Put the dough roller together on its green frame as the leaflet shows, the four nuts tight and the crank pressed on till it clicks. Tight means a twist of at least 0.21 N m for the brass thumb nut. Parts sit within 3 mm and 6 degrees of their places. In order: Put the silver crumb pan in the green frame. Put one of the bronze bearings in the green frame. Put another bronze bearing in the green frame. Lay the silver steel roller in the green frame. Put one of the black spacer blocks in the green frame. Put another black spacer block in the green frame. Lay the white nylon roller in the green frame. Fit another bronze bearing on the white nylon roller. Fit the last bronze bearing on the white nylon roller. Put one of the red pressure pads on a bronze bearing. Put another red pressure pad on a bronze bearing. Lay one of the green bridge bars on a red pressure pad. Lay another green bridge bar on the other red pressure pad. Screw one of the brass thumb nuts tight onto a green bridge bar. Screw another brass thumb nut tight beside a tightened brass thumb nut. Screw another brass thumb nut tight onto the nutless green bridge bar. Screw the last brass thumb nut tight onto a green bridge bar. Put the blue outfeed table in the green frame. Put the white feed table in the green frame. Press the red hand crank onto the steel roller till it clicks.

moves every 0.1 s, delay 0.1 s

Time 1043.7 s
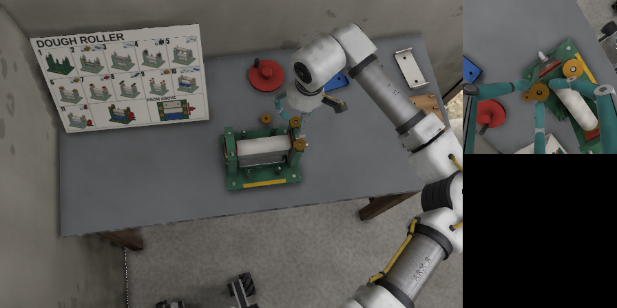C571 R542750356500600500428500430034t500477699i520511699m480511699e603688291

R499499499500424500500e501498499
R499499499500424500500i501501500
R500498499500425500500t500499500
R500498499500425500500m500501500
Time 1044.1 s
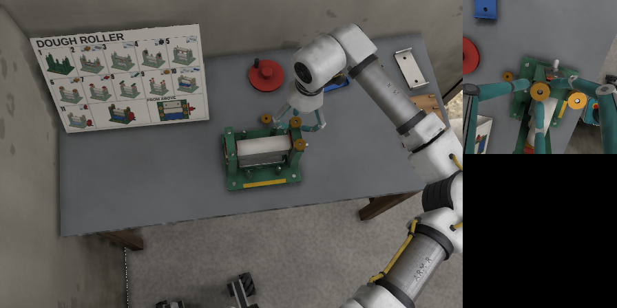C571 R542750356500600500510500400037t500475699i522512699m478512700e603687291

R500499499500424500500
R499499499501424500500
R499499499501424500500e501496500
R499498498501424500500
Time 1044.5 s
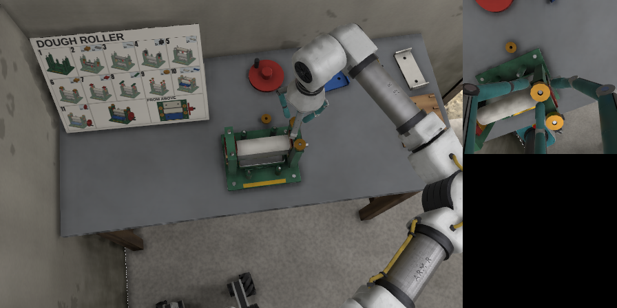C571 R542751356500600500584500446038t500474699i522512699m478513700e603687291

R499498499500424500500
R499498499500424500500
R499499499500424500500
R499499499500424500500
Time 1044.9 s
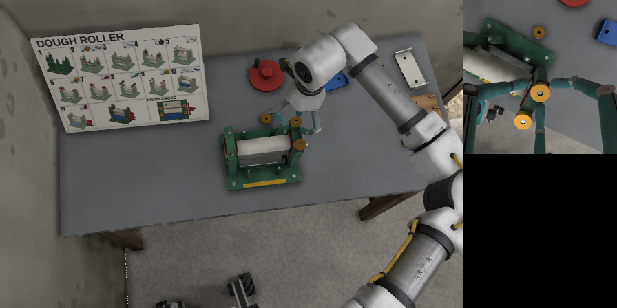C571 R542750356500600500595500532038t500474699i522512699m478513700e603686291

R499499499500424500500
R499498499500424500500
R500498499500424500500
R500498498500424500500e501498499
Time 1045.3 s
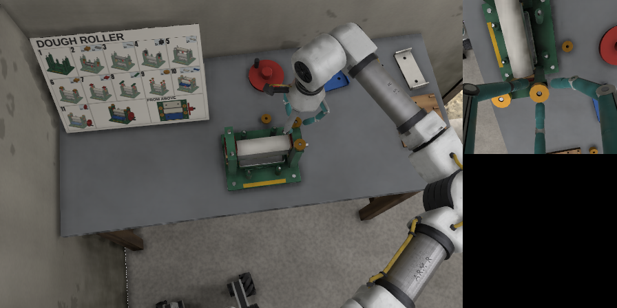C571 R542750357499600500534500594038t500474699i522512699m478513700e603686291

R500499498501425500500
R499499499501438500500
R499499499500462499500
R499499499500483499500
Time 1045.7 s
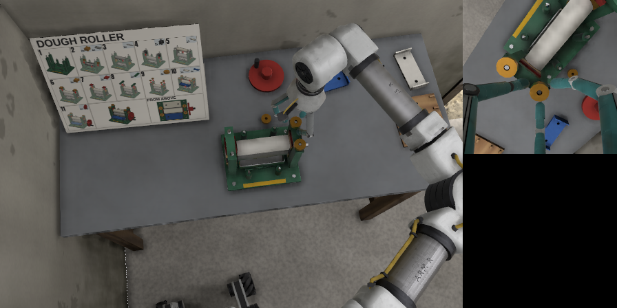C571 R542750357500600500461500592038t500474699i522512699m478513700e603686291

hold
hold
hold
Rt500503500i498499500m502498500
R499498498500501500500t500505500i496498500m504497500
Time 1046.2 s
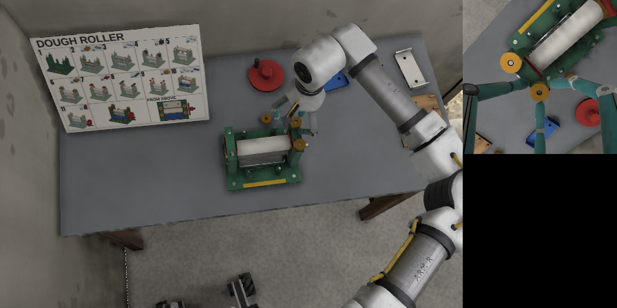C571 R542750357500600500457500590038t500474699i522512699m478513700e603686291

R499498498500502500500m504497500
R499498497500506500500t500505500i496498500m505497500
R499499498500526500500t500504500i496498500
R500499498500549500500t500506498i493496498m508495497
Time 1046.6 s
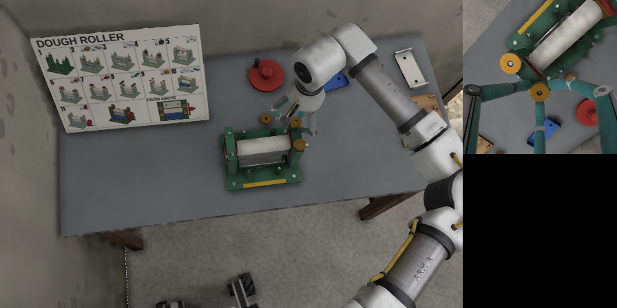C571 R542750356500600500461500592027t500480700i518510699m483510700e603686291

R499499498500567500500t500515495i481489493m520488492e501499499
R499499498500574500500t500520492i474486489m526482488
R499499498501576500500t500518493i477487490m523483489
R499499498501576500500t500518493i476486489m523481488
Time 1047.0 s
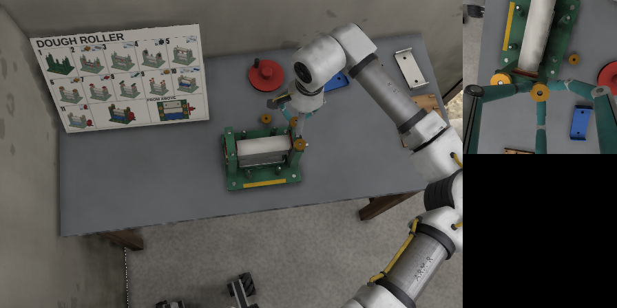C571 R542751356500600500536500593023t500483698i515509699m486511699e603686291

R499498499501576500500t500518494m523481489
R499498499500576501500i475486489m523480488
R499498498500576501500t500521493i473485488m525479488
R499498498500576500500m525479487
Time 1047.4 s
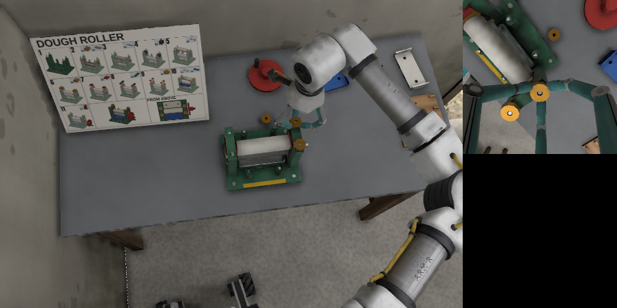C571 R543751356500600500595500530022t500483698i515509699m486510699e603687291

R499498498500576500500e501500499
R499498498500576500500t500520493i473486488m524479488
R499498498501576500500
R499498498500576500500
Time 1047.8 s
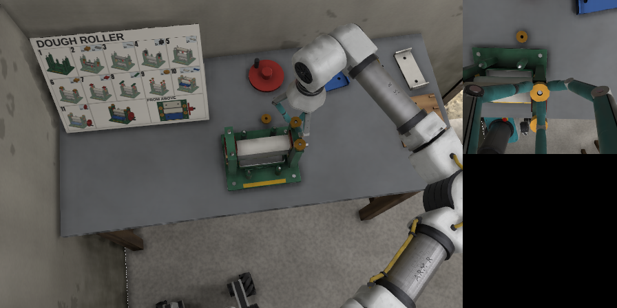C571 R543751356500600500583500444022t500482698i515509699m486510699e603687291

R499498498500576500500
R499498498500576500500
R499498498500576500500t500521492m524478487e501500499
R499498499500576500500
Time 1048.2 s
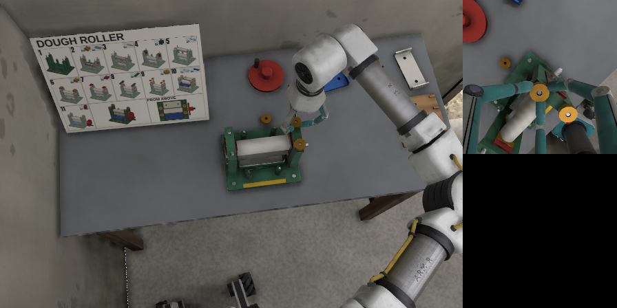C571 R543751356500600500508500400022t500482698i515509698m485509699e603688291

R499498499500576500500
R498498499500576500500t500523492i473484488m527478486
R499498499500576500500t500524492i473483487m528478486
R499498499500576500500i472483487
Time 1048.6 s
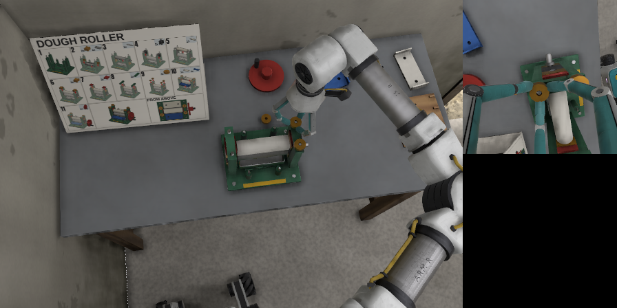C571 R542751356500600500427500432022t500482698i514509698m485509699e603688291

R499498499500576500500t500523492i473483487
R499498498500576500500i473484487m527477486e501500499
R499498498500576500500i474484488m526478486
R500498498500572500500
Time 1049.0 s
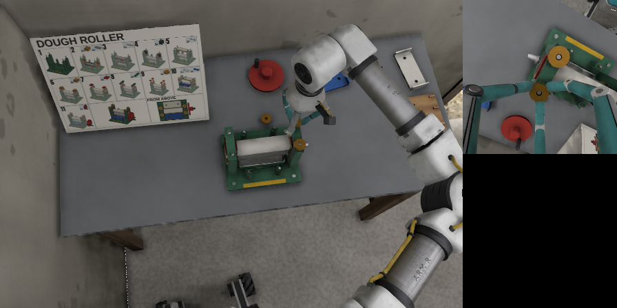C571 R542751356500600500401500515022t500482698i514509698m485509699e603688291

R500498498500551500500
R500498498500527500500
hold
hold
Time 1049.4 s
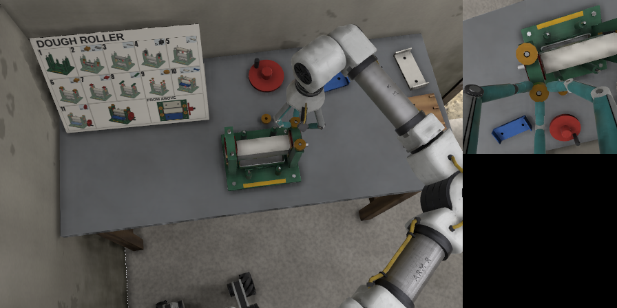C571 R542751356500600500424500565022t500482698i514509698m485509699e602689291

hold
Ri475483488m526477486
Rt500511497i487491495m514488495
R500498498500499500500t500501500i499500500m500500501
R500498498500485500500t500499500i501501500m499500500
R500499498500461500500t500498500i501501500m499500500
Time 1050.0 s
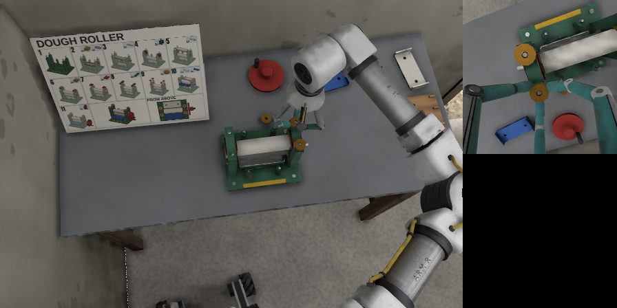C571 R542751356500600500424500565025t500481699i515510699m483510700e603689291

R500499498500440499500t500498500i501500500m499500499
R500499498500429499500t500497499i502500499m499501499
R500498498500425500500i502500499m498502499
R499498498500424500500t500499500e502496499
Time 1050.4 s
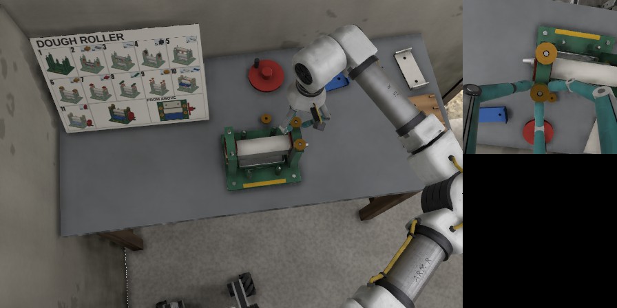C571 R542751356500600500400500503030t500478698i517511698m481510699e603689291

R499498498500424500500i502501501
R499498499500424500500t500499501i503501501m498501500
R499499499500424500500t500498501i503501501m498501501
R499499499500424500500t500498501
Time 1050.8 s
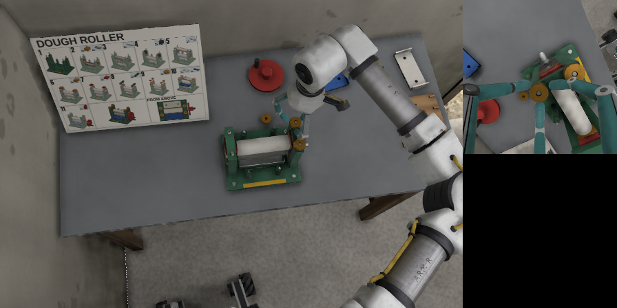C571 R542751356500600500436500423034t500477699i520512699m479512699e603688291

R499499499501424500500
R499498499501424500500t500499500i501500500
R499498499501425500500
R499498498500425499500e501497499
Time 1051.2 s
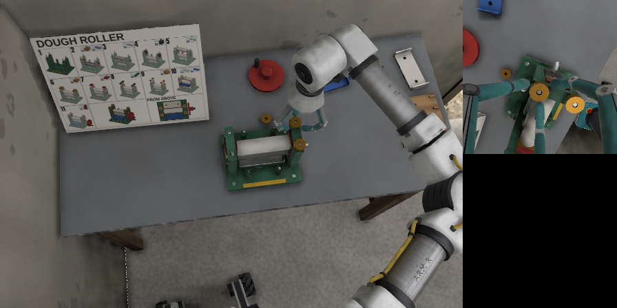C571 R543751356500600500531500405037t500475699i521512699m478513700e603688291

R499498498500424499500
R499498498500424500500
R499499499500424500500
R500499499500424500500
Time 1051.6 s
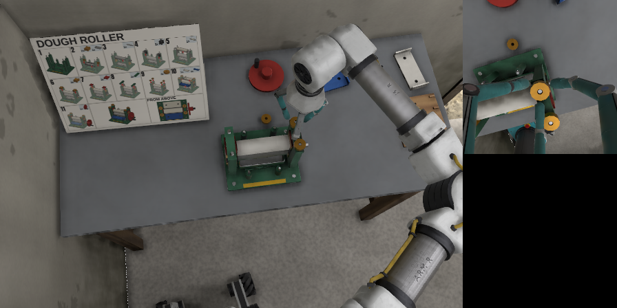C571 R542750356500600500589500454038t500475699i521512699m478513700e603687291

R500499499500424500500
R499499499500424500500
R499499498500424500500
R499498499500424500500e501495500
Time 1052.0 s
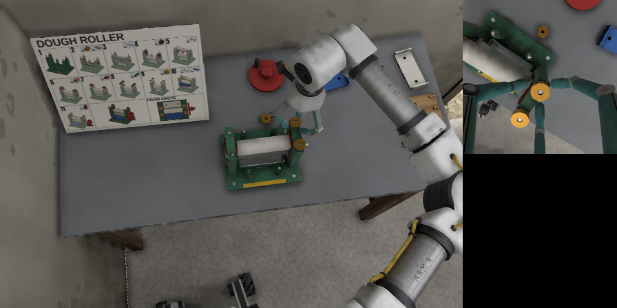C571 R543751356500600500591500542038t500475699i521512699m478513700e603687291

R499498499500424500500
R500498499500424500500
R499499499500438500500
R499499499500462500500
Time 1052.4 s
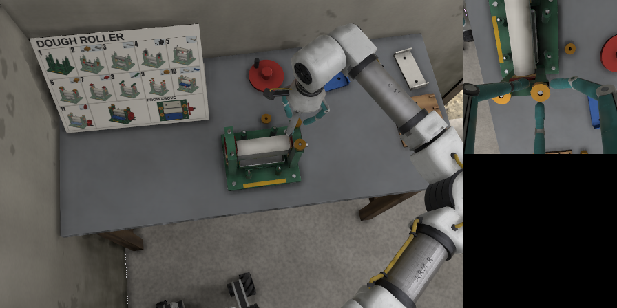C571 R543751356500600500524500597038t500475699i521512699m478513700e603686291

hold
R499498498500495500500
hold
hold
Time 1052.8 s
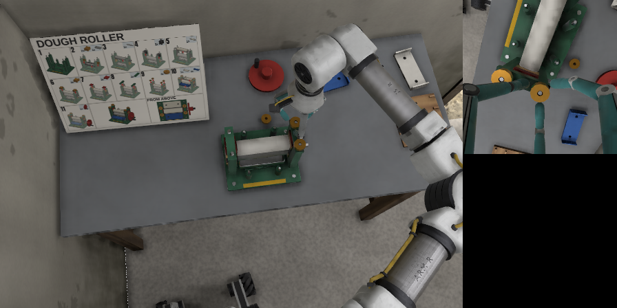C571 R542751356500600500502500600038t500475699i521512699m478513700e603686291

R499498499500501500500t500502500i498499500m503499500
Rt500504500i496498500m505498500
R499498499500502500500t500504500m505497500
R500498499500506500500t500504500i497498500m505497500
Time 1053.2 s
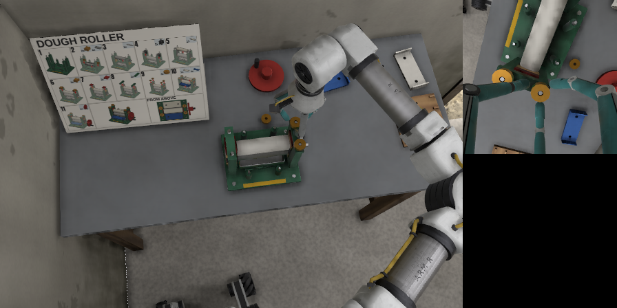C571 R542751356500600500502500600031t500478699i519511699m481511700e603686291

R500498499501526500500t500504501i497498501m500499500
R500499499501549500500t500504500i496498500
R499499498500567500500t500506498i491495497m510494496
R499499499500574500500t500513495i482491493m520489493
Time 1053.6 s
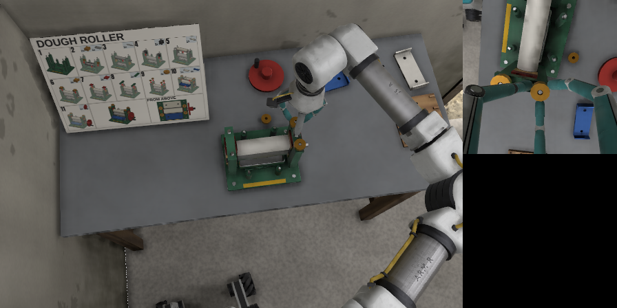C571 R543750356500600500537500593027t500481700i517509700m482510700e603686291

R499499499500575500500t500515494i479489491m521488492
R500498499500575500500t500516494i478488491m522488492
R500498499500576500500t500518493i475487489m524488490e501499499
R500498499500576500500t500521492i472485487m527486488
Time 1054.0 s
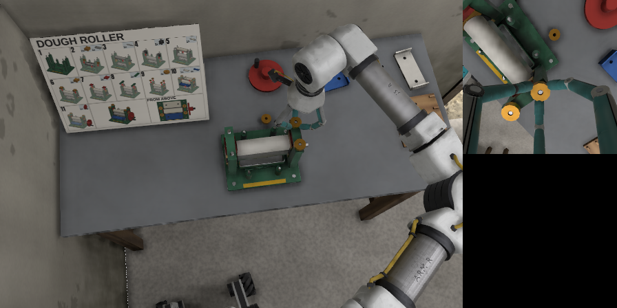C571 R543751356500600500595500530023t500482698i516508699m485507699e603687291

R499498499501576500500i471485487m528486488
R499498499501576500500t500522492i470484486m529485487
R499498499500576500500t500523491i469483485m530485486
R500498499500574500500
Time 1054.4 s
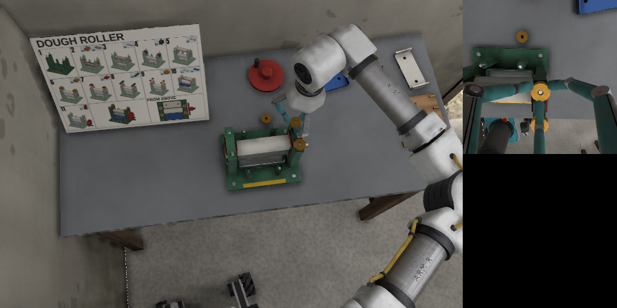C571 R542751356500600501583500444022t500483698i516509699m485507699e603687291

R500498498500565500500
R500498498500554500500
R500498498500546500500i468481484m531484485
R500498498500542500500t500524491i467481484m532484485
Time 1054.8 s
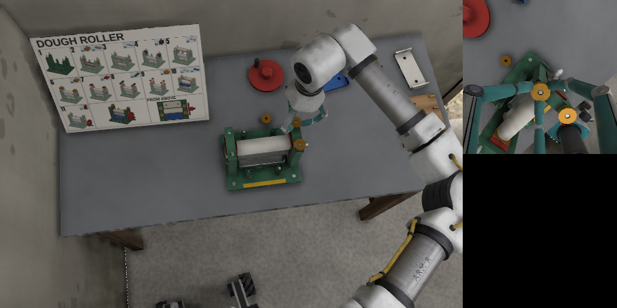C571 R542751356500600500523500403022t500483698i516509699m485507698e603688291

R500498498500541500500e501499499
R500498498500541500500
R500498498500541500500
R499497497500541500500
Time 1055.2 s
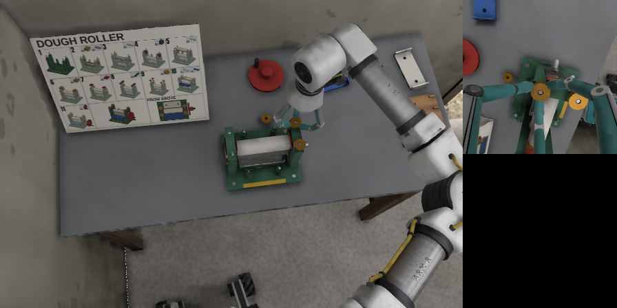C571 R542751356500600500474500403022t500483698i516508699m485508698e603688291

R499497497500541500500
R499498497500541500500
R499498497500542500500t500523491i467483484m530484486
R499498496500542499500
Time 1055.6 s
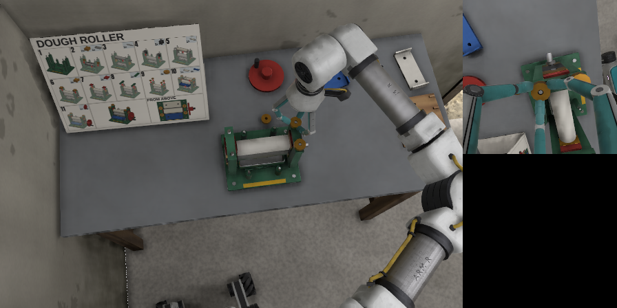C571 R542751356500600500432500427022t500483698i518507699m487509698e603688291

R500498496500542499500
R499498496500541500500t500524491i463487483m528479485
R499498497500541500500i463490484m529475484e501499499
R499498497500541500500i462493484m527472484
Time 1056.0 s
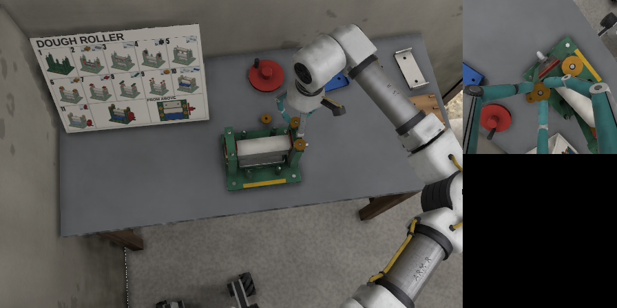C571 R542751356500600500405500468022t500484697i518501698m490514698e603688291

R498497498500541500500i462497485m524469485
R498497498500541500500t501523492i462500486m522466485
R498498499500541500500t501522492i462502486m520465485
R498498499500540500500t501521493i461504486m518463485
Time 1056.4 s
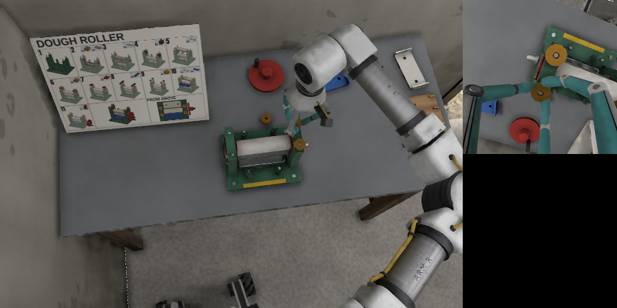C571 R543751356500600500401500516022t500484697i517499698m491516698e603688291

R498498499500533500500t501521493i461506486m516461485
R499498499500493500500t501521493i462509487m515459485
Rt501521493i467513489
R501498502t501521492
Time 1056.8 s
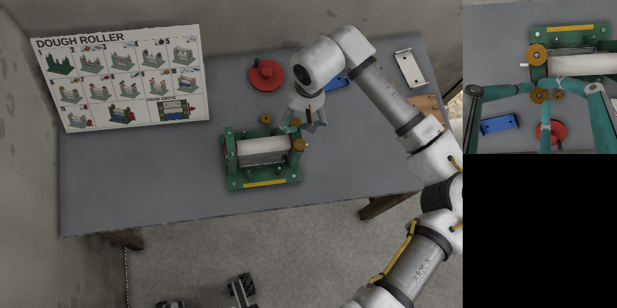C571 R542751355500600499406501535020t500484697i513497697m490516698e602689291

R501498503501496500500t501521493
Rt501521493
R500499500500500500500t501519493i469511489
Rt501519493
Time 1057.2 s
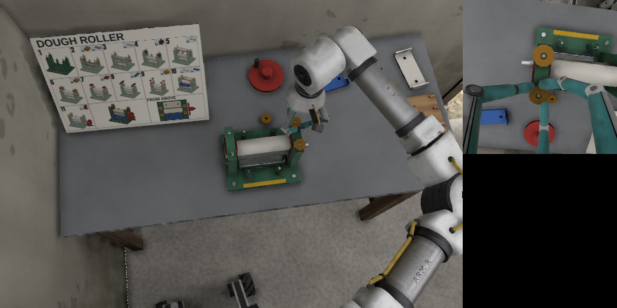C571 R542751355500600500404500527020t500484697i512498697m487516699e603689291

R500499500t501520493
hold
R500499499
hold
hold
